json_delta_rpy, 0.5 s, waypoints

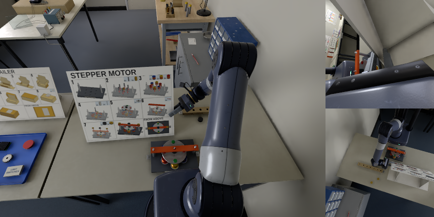R 459 79 123, -31 81 -50, 86 2 -51, 20. Base. Head -3 53. Camera 16 149 758, 60 -4 -80, -6 -100 0

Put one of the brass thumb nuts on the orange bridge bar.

{"arm": {"position": {"x": 7.0, "y": -17.3, "z": 10.6}, "rotation": {"roll": 0.1, "pitch": 0.6, "yaw": 0.0}, "grip": 0.29}, "head": {"pan": 0.1, "tilt": 0.0}}
